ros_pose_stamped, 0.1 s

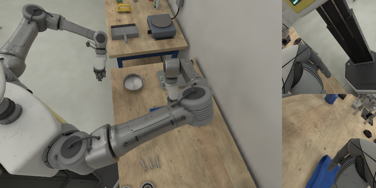R 593 -331 1018, 6 10 -99, -66 -74 -11, 28, tips 14 20 134, 16 81 135, 7 47 80, -11 44 71. L 472 121 1049, -3 -2 -100, 86 50 -4, 25, tips 14 -22 134, 17 -79 136, 7 -47 80, -11 -43 71. Camera 140 -428 1807, 42 30 -86, 58 -82 0
right_pose: {position: {x: 0.5933, y: -0.3309, z: 1.0183}, orientation: {x: -0.934, y: 0.353, z: -0.010, w: 0.056}}
right_gripper: {position: 0.0282}
right_thumb: {thumb_x: 0.0135, thumb_y: 0.0198, thumb_z: 0.1339}
right_index: {index_x: 0.0162, index_y: 0.0813, index_z: 0.1353}
right_middle: {middle_x: 0.0068, middle_y: 0.0471, middle_z: 0.0800}
right_ring: {ring_x: -0.0110, ring_y: 0.0437, ring_z: 0.0714}
left_pose: {position: {x: 0.4718, y: 0.1205, z: 1.0489}, orientation: {x: -0.498, y: -0.867, z: 0.017, w: 0.008}}
left_gripper: {position: 0.0250}
left_thumb: {thumb_x: 0.0139, thumb_y: -0.0222, thumb_z: 0.1341}
left_index: {index_x: 0.0166, index_y: -0.0794, index_z: 0.1356}
left_middle: {middle_x: 0.0070, middle_y: -0.0473, middle_z: 0.0803}
left_ring: {ring_x: -0.0111, ring_y: -0.0431, ring_z: 0.0708}

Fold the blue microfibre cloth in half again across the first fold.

right_pose: {position: {x: 0.5933, y: -0.3315, z: 1.0163}, orientation: {x: -0.958, y: 0.278, z: -0.008, w: 0.071}}
right_gripper: {position: 0.0286}
right_thumb: {thumb_x: 0.0138, thumb_y: 0.0195, thumb_z: 0.1337}
right_index: {index_x: 0.0160, index_y: 0.0816, index_z: 0.1351}
right_middle: {middle_x: 0.0067, middle_y: 0.0472, middle_z: 0.0796}
right_ring: {ring_x: -0.0110, ring_y: 0.0439, ring_z: 0.0715}
left_pose: {position: {x: 0.4720, y: 0.1203, z: 1.0489}, orientation: {x: -0.498, y: -0.867, z: 0.017, w: 0.008}}
left_gripper: {position: 0.0252}
left_thumb: {thumb_x: 0.0137, thumb_y: -0.0220, thumb_z: 0.1341}
left_index: {index_x: 0.0165, index_y: -0.0794, index_z: 0.1355}
left_middle: {middle_x: 0.0062, middle_y: -0.0472, middle_z: 0.0805}
left_ring: {ring_x: -0.0111, ring_y: -0.0436, ring_z: 0.0705}
